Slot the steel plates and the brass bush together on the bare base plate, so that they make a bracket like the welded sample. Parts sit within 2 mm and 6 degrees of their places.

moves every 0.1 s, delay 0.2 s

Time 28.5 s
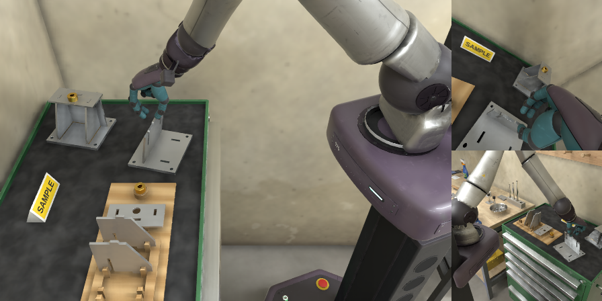C544 R457652433499600500403499524018t515532623i523564625m506565624r490540565l479539559e510535377

R502510500
hold
R501503500
R501501500
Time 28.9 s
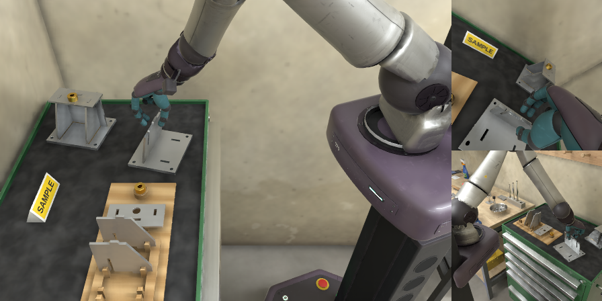C544 R458656432499600501403499524026t515527624i524567625m506568625r490540566l479539559e508537377

hold
hold
hold
Rt500506500i500495500m500491500
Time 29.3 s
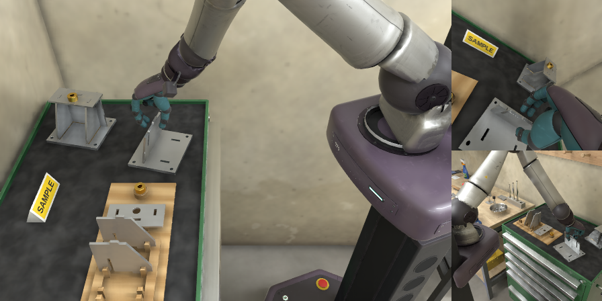C544 R458657432499600500403499524027t515526625i524568625m506568625r490540566l479539559e507538377

hold
Rt500506500i500495500m500495500
Rt500505500i500495500m500497500
Rt500509498i499495499m500496499r500500499l500500499
Rt500502500i500497500m500498500r500500501l500500501
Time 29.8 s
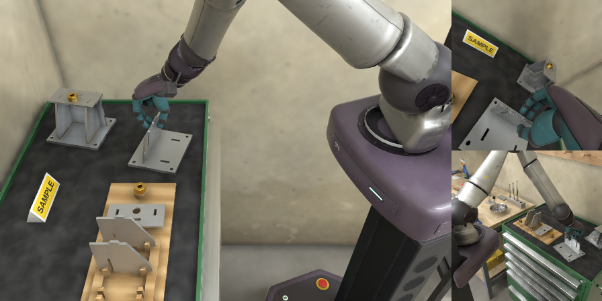C544 R458657432499600501403499524015t515532625i524563625m506561625r490540566l479539559e507538377

Rt501512496i499494498m500495498r500500499l500500499
Rt502520492i498490497m500491496r500500497l500500497
Rt499497501i500501501m500501501r500500501l501500500
R499500501m500503501r500500501l500500501
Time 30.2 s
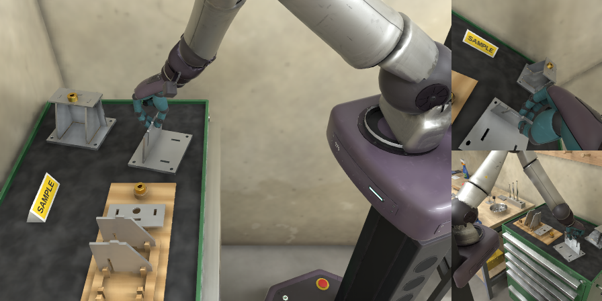C544 R458657432499600501403499524001t516540623i523557624m506557624r490540565l479539558e507538377

R498500501t499493502i501503501r500500502
R496500501l500500501
R496500501t500499500i500500499
R496499501t500501500i500499500m500499500
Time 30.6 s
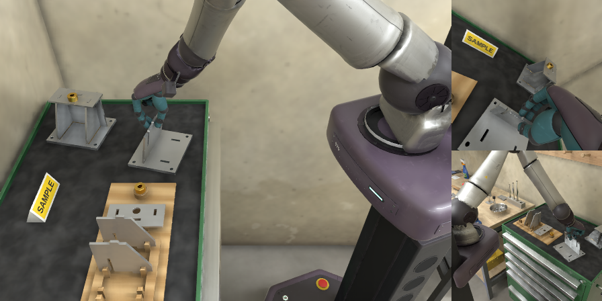C544 R457657433499600501403499524010t515534625i524559626m506559625r490540566l479539559e507538377

R496499502
R496499502
hold
R498500501
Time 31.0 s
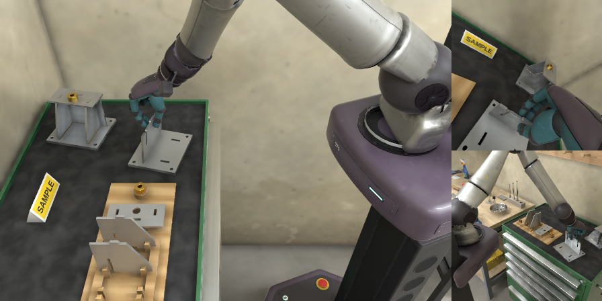C544 R455657433499600500403499524009t515534625i524558626m506559625r490540566l479539560e507538378

hold
R499500501
hold
hold
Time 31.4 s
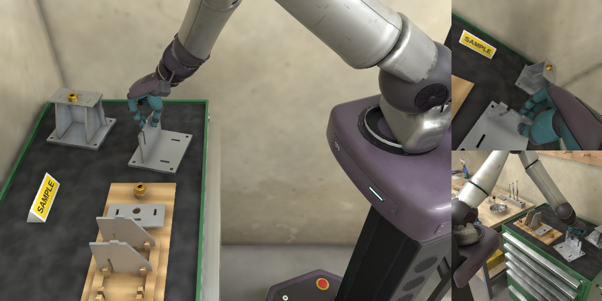C544 R454657433499600501403499524009t515534625i524558626m506559625r490540566l479539560e506539378

R500499500
hold
hold
hold
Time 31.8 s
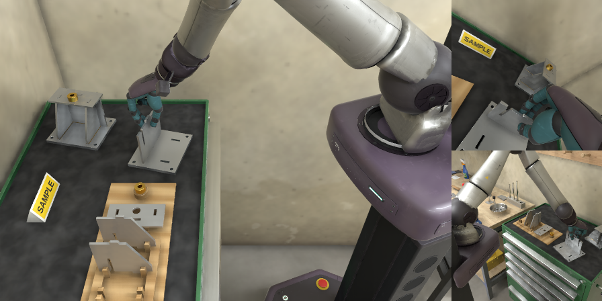C544 R454657434499600501403499524009t515535625i524558626m506558625r490540566l479539560e506539378

Rt500497500i500504500m500504500
Rt500486500i500515500m500515500
Rm500514500
hold
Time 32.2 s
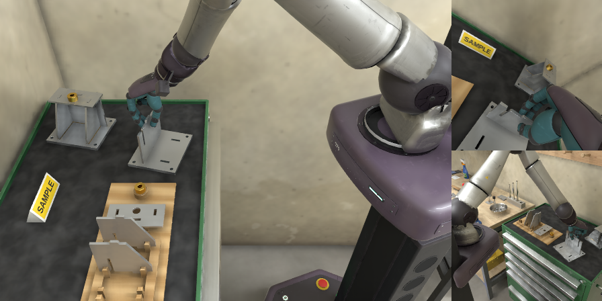C544 R454657434499600501403499524012t515533625i524560626m506560625r490540566l479539560e506539378

hold
hold
hold
hold
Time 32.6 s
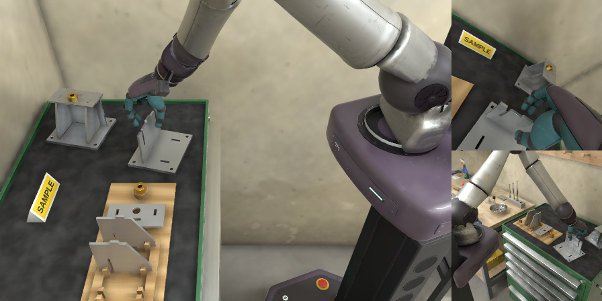C544 R454657434499600501403499524037t515521625i524573626m506573625r490540566l479539560e506539378

hold
R501497500
R501494500
R501488500
R501482501
R501475501
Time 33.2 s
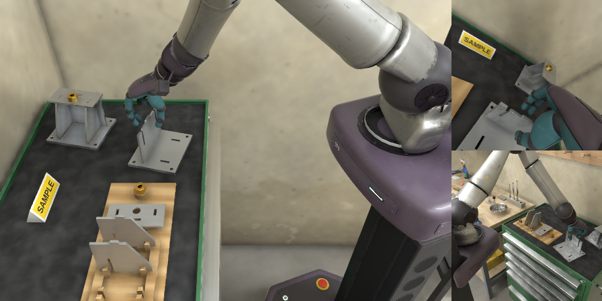C544 R454656434499600501403499524038t514521625i524573626m506573625r490540566l479539560e507538378

R502471501
R502476501
hold
hold
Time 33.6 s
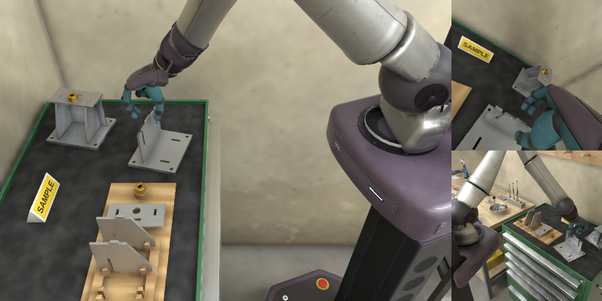C544 R454650434499600500403499524038t514521625i524573626m506573625r490540566l479539560e510533378

hold
hold
hold
R502498495500496500500
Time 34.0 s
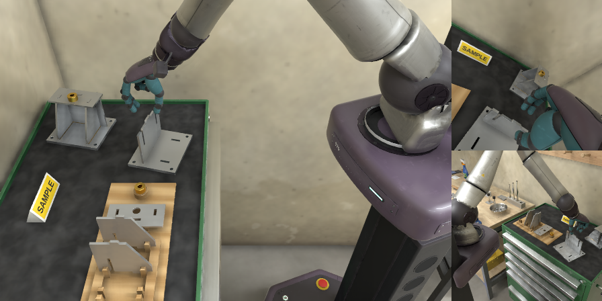C544 R454647434499600501403499524038t514521625i524573626m506573625r490540566l479539560e513531378

R502496489500492500500
R502495482500487500500e504497495
R502494476500483500500
R503494473500480499500
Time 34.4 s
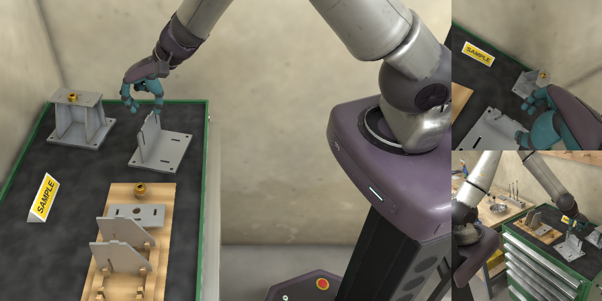C544 R454646431499600501402499518038t514521625i524573626m506573625r490540566l479539560e514530378

R503493471500478499500
R503493470500478500500
R503493469499477500500
R503494468499478500500
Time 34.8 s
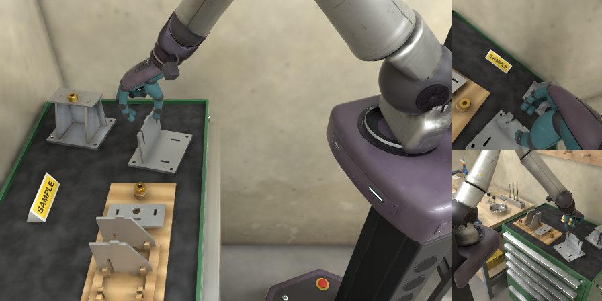C544 R455644424500600501400500499038t514521625i524573626m506573625r490540566l479539560e515529377

R502495468499477500500
R502495467500478500500
R502495467500478500500
R502496467500478500500
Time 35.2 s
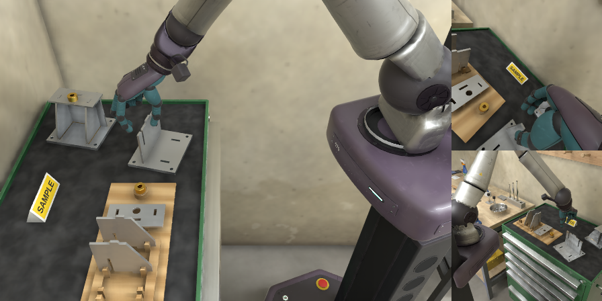C544 R455643414500600500403500475038t514521625i524573626m506573625r490540566l479539560e517527376

R502496466500478500500
R501498465499478500500
R501498464500478499500
R501499463500477499500
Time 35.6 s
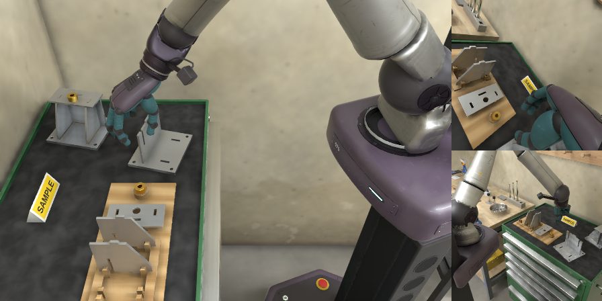C544 R455641402500600500414500450038t514521625i524573626m506573625r490540566l479539560e518526374

R502499462500477500500
R502499461499477500500
R502499460499477500500
R501499458500476500500
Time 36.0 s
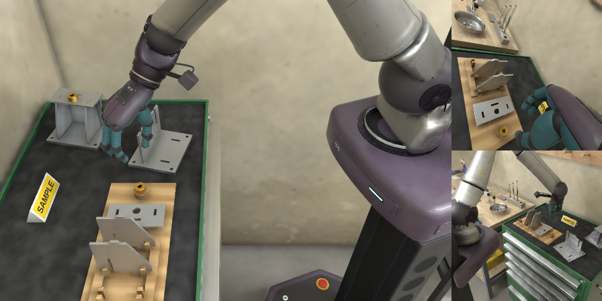C544 R455641390500600500428500430038t514521625i524573626m506573625r490540566l479539560e518527372

R501499457500476500500
R501500455500475500500
R501501454500475500500
R502501454499476500500
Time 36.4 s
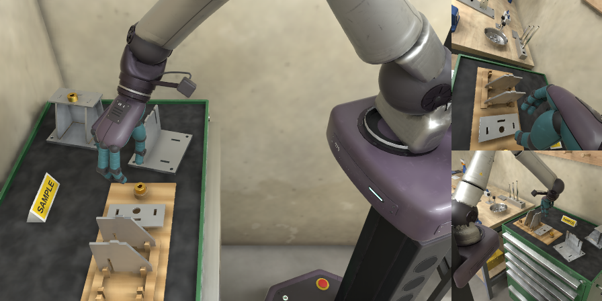C544 R455641379500600500446500416038t514521625i524573626m506573625r490540566l479539560e518527369

R501501455499477500500
R501501457500478500500
R501501458500479500500
R500501461500480500500
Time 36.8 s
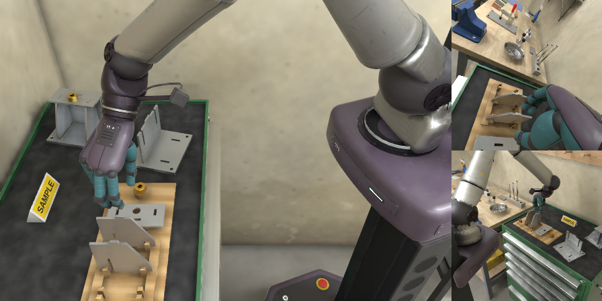C544 R455642364500600500469500405038t514521625i524573626m506573625r490540566l479539560e517529365

R500503464500482500500
R500512467500484500500
R500522471499486500500
R501530480499490500500
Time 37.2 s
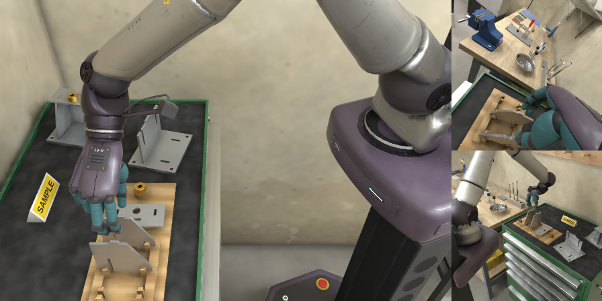C544 R454643351500600501492501400038t514521625i524573626m506573625r490540566l479539560e515533359

R501533490
R501530497
R501524500
R501515501
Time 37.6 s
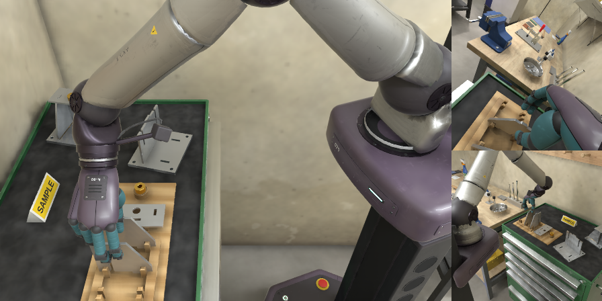C544 R454651346500600500501500400038t514521625i524573626m506573625r490540566l479539560e511538357

hold
hold
hold
hold
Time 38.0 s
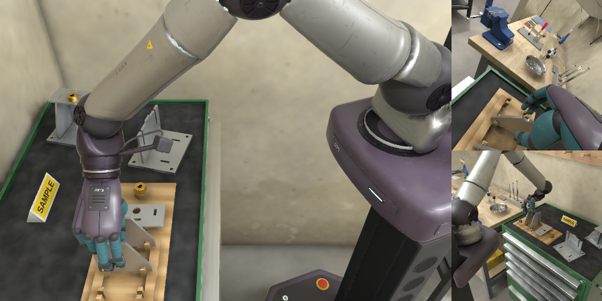C544 R454656346500600500501500400038t514521625i524573626m506573625r490540566l479539560e509541357

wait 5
Rt501507500i500493500m500495500
hold
Rt500507500i500493500m500495500
Rt500506500i500493500m500495500
Rt500505500i500493500m500495500
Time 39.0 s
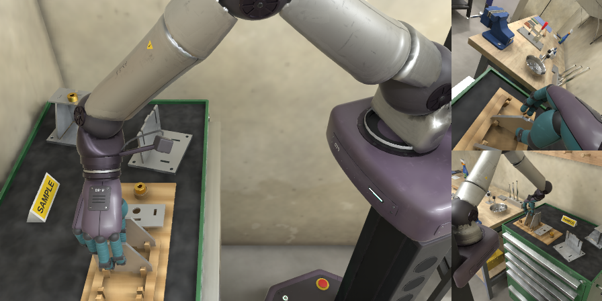C544 R454656346500600500501500400025t515527625i524567626m506568625r490540566l479539560e509541357

Rt500505499i500493499m500495500
Rt500506499i500493499m500495500
Rt500505500i500494500m500495500
Ri500495500m500495500
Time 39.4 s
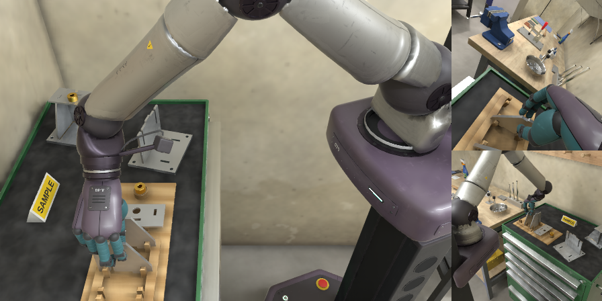C544 R454656346500600500501500400012t515533624i524558625m506562625r490540566l479539560e509541357

Rt500503500i500495500m500495500
Rt500505500i500495500m500495500
Rt500501500i499499500m500495500
Ri499500499m500495500
